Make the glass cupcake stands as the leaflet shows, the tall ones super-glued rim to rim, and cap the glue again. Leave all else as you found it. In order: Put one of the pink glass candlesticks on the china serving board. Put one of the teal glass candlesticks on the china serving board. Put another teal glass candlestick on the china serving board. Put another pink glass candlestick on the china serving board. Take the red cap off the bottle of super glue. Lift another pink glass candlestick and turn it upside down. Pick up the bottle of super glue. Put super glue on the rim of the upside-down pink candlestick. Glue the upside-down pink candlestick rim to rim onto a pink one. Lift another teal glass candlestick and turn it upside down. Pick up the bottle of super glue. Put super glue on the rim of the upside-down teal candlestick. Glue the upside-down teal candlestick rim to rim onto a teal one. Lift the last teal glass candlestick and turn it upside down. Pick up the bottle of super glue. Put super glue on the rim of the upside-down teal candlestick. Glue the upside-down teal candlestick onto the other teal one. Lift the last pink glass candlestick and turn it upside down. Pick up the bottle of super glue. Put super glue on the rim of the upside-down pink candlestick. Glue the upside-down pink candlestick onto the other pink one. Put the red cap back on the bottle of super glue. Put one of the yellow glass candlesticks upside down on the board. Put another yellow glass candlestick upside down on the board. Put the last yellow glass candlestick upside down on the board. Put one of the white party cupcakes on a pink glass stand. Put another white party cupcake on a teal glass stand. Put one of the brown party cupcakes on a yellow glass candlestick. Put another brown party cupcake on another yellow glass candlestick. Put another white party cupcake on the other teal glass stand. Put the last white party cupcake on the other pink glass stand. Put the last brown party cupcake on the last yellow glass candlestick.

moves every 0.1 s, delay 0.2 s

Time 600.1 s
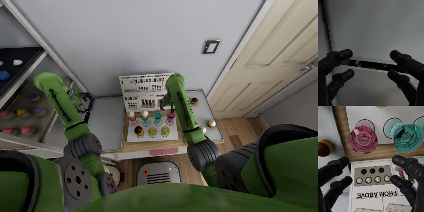C557 R525649349499599513400499499065t519460646i518540647m482540647r482460647e544610269 L390639342498598521508521402057t518536647i518464647m482464647r482536647e431609270

R535508526
R535510522
R536511520
R536511518
R535511518501500499500
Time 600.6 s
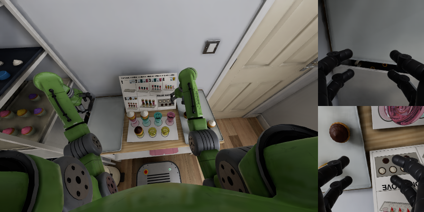C557 R542654361499599512400499501065t519460646i518540647m482540647r482460647e548611279 L390639342498598521508521402057t518536647i518464647m482464647r482536647e431609270

R535512518
R534512518
R534511519
R533512519
R533513520
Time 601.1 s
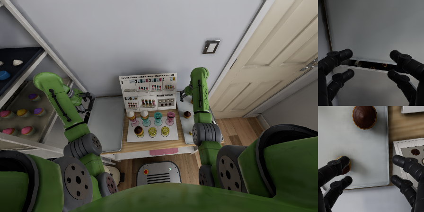C557 R560660371500599512400500501065t519460646i518540647m482540647r482460647e553612288 L390639342498598521508521402057t518536647i518464647m482464647r482536647e430609270

R532514519
R529514518
R522516514
R516518511
R510520508
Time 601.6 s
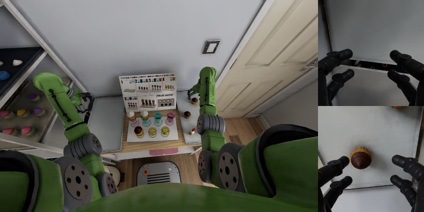C557 R576668380499599512400499501065t519460646i518540647m482540647r482460647e560612297 L390639342497598521508521402057t518536647i518464647m482464647r482536647e430609270

R507519506
R504520505
R503520504
R502518503
R502517501
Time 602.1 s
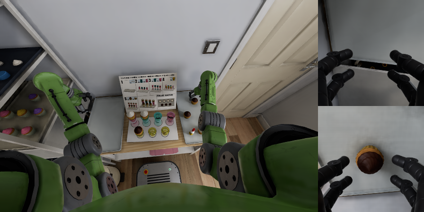C557 R580679384500599513400500501065t519460646i518540647m482540647r482460647e562614301 L390639342497598521508521402057t518536647i518464647m482464647r482536647e430609270

R501516500
R500515500
R500512500
R500510499
R500507499
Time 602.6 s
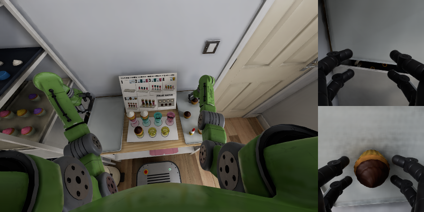C557 R580688385500599513400500501065t519460646i518540647m482540647r482460647e562615302 L390639342497598521508521402057t518536647i518464647m482464647r482536647e430609270

R500504498
hold
hold
hold
hold
hold
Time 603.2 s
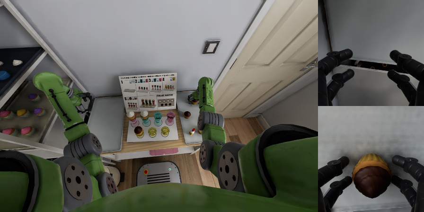C557 R580690385500599513400500501065t519460646i518540647m482540647r482460647e562616302 L390639342497598521508521402057t518536647i518464647m482464647r482536647e430609270

hold
R499499499
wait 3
Rt500505500i500495500m500495500r500505500
hold
Rt500505500i500495500m500495500r500505500
Rt500505500i500495500m500495500r500505500
Rt500505500i500495500m500494500r500505500
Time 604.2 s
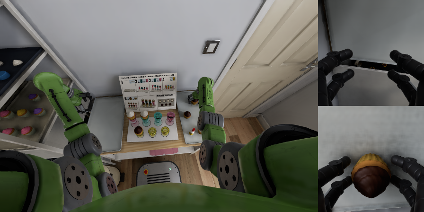C557 R580690385500599513400500501057t519464646i518537647m482537647r482463647e562616302 L390639342497598521508521402057t518536647i518464647m482464647r482536647e430609270

Rt500505500i500495500r500505500
Rt500505500i500495500m500494500r500505500
Rt500504500i500495500m500494500r500505500
Rt500505500i500495500m500494500r500505500
Rt500504500i500495500m500494500r500506500
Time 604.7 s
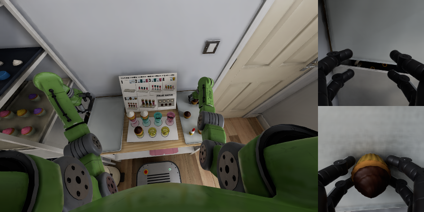C557 R580690385500599513400500501043t519471646i518530647m482530647r482470647e562616302 L390639342497598521508521402057t518536647i518464647m482464647r482536647e430609270

Rt500499500i500499500m500494500r500506500
Rt500499500m500499499r500506500
Rt500504499i500495499m500495498r500504499
Rt500507499i500491498m500491497r500508497
Rt500505499i500493498m500492498r500506498
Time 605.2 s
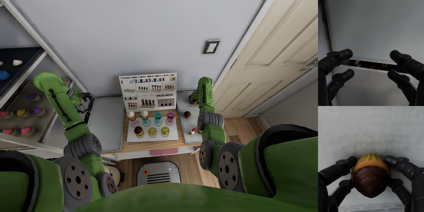C557 R580690385500599513400500501040t519472647i518528647m482525647r482475647e562616302 L390639342497598521508521402057t518536647i518464647m482464647r482536647e430609270

hold
hold
Rt500504499
Rr500506498
Rt500505499i500493499
hold
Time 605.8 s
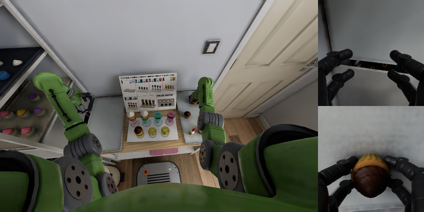C557 R580690385500599513400500501037t519474647i518527646m482524646r482476647e562616302 L390639342497598521508521402057t518536647i518464647m482464647r482536647e430609270

hold
R500498499i500492498m500493498r500507498
R500497499
R500494499m500492498
R500492499
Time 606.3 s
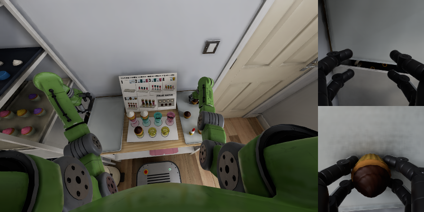C557 R580689385500599513400500501037t519474647i518526647m482524646r482476646e562616302 L390639342497598521508521402057t518536647i518464647m482464647r482536647e430609270

R500490499
R500488499t499506498i500492498
R500483499
R500481498i500491498r500508498
R500477497m500492498
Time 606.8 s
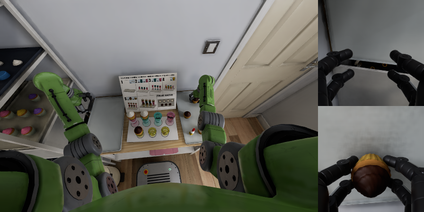C557 R580684385500599513400500501036t519474646i518526647m482524646r482476646e562615301 L390639342497598521508521402057t518536647i518464647m482464647r482536647e430609270

R500474496
R500471496
R499472495
R494473493
R488475489
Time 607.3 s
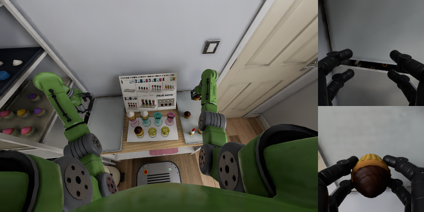C557 R580670383500599514400500501036t518474646i518526647m482523646r482476646e562612299 L390639342497598521508521402057t518536647i518464647m482464647r482536647e430609270

R481477485
R476480482500499500500
R471482479
R468483478499499500500
R467484478499499501500
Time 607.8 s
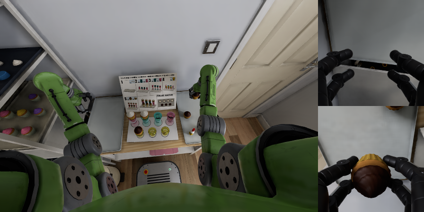C557 R569659375501599515400501500036t518474646i518526647m482523646r482476646e557611291 L390639342497598521508521402057t518536647i518464647m482464647r482536647e430609270

R467484478499499501500
R465485478499499501500
R464487478
R462490478499498500500
R462493478
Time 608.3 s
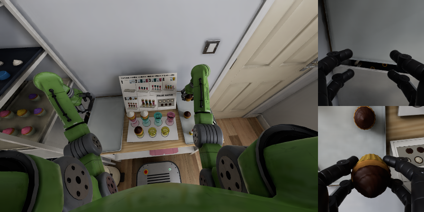C557 R550650363500599514400500498036t518474646i518526647m482523646r482476646e550609281 L390639342497598521508521402057t518536647i518464647m482464647r482536647e430609270

R462496479499499501500
R462498479499499501500
R463499477
R465500475499499501500
R467500473499499501500
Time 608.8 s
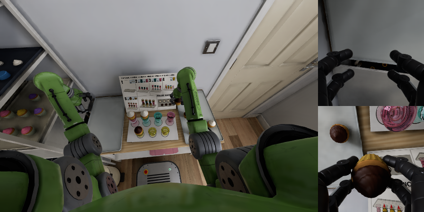C557 R532649354500599514400501496036t518474646i518526647m482523646r482476646e545608272 L390639342498598521508521402057t518536647i518464647m482464647r482536647e431609270

R468500471
R471501468500499500500r500507499
R473502466500498500500
R474504463
R475504462499499501500
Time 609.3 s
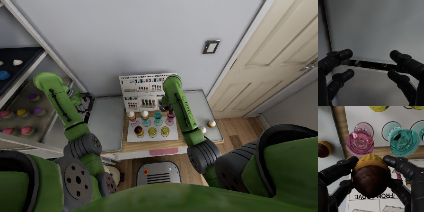C557 R515649338500599514400501494036t518474646i518526647m482523646r482476647e544610262 L390639342498598521508521402057t518536647i518464647m482464647r482536647e431609270

R477506463499499501500
R478509466499498501500
R478513471
R477517475499499500500
R479520480499499500500
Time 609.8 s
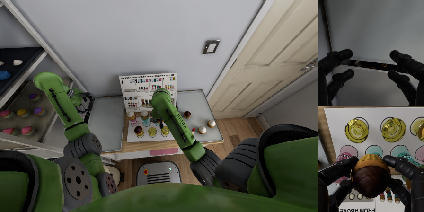C557 R501654320499599514400500492036t518474646i518526647m482523646r482476647e547612253 L390639342498598521508521402057t518536647i518464647m482464647r482536647e431609270

R481521483
R485519489500499501500
R489517494500499501500
R493516496
R495514498
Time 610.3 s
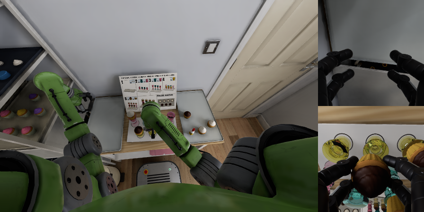C557 R493663314499599513400501491036t518474646i518526647m482523646r482476647e547616252 L390639342498598521508521402057t518536647i518464647m482464647r482536647e431609270

R498511499
R500508499
R500505499
hold
R501501498
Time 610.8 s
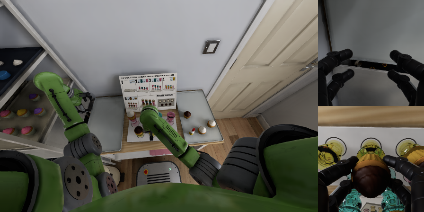C557 R491669313499599513400500491036t518474646i518526647m482523646r482476647e546618252 L390639342498598521508521402057t518536647i518464647m482464647r482536647e431609270

hold
hold
Re496519504
Re496519504
Re496519504
hold
R502499500
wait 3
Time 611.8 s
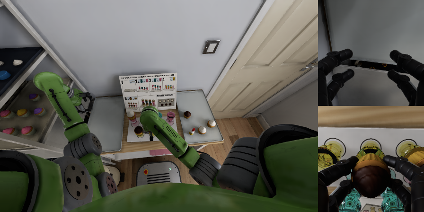C557 R492670313499599513400500490036t518474646i518526647m482523646r482476647e547618252 L390639342498598521508521402057t518536647i518464647m482464647r482536647e431609270

R501500499
R501501498
R501501498
R501502498
R501503498
R501503498
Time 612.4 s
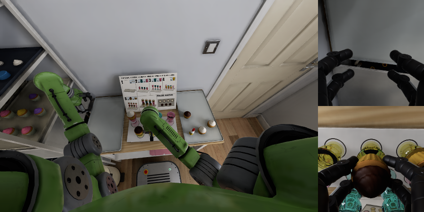C557 R492670313499599513400500490036t518474646i518526647m482523646r482476647e547618252 L390639342498598521508521402057t518536647i518464647m482464647r482536647e431609270

R501502499
R501502499
hold
R501501499
R501501499
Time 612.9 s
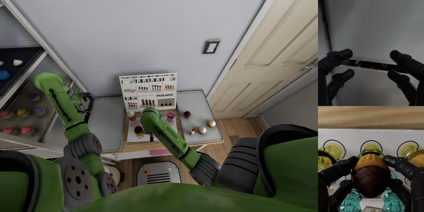C557 R492672313499599513400500490036t518474646i518526647m482523646r482476647e547619252 L390639342498598521508521402057t518536647i518464647m482464647r482536647e431609270

R501502499
hold
R500501499
hold
R501499499
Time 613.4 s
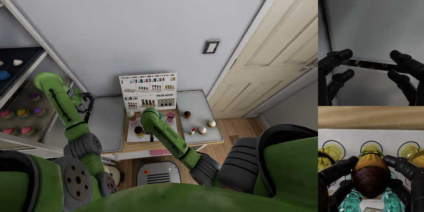C557 R492673313499599513400500490036t518474646i518526646m482523646r482476647e547619252 L390639342498598521508521402057t518536647i518464647m482464647r482536647e431609270

hold
hold
hold
hold
hold
Rt500505499i499492498m499494499r499506499
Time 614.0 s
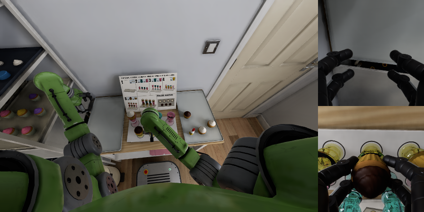C557 R492672313499599513400500490037t519474646i518526646m482523646r482476647e547619252 L390639342498598521508521402057t518536647i518464647m482464647r482536647e431609270

Rt500502499i500497499m500497499r500502499
Rt500499500i500501500m500501500r500499500
Rt500499500i500501500r500499500
Rt500498500i500502500m500502500r500498500
Rt500498500i500502500m500502500r500498500
Rt500495500i500505500m500505500r500495500
Rt500490500i500509500m500511500r500488500
Rt500492500r500490500
Rt500496500
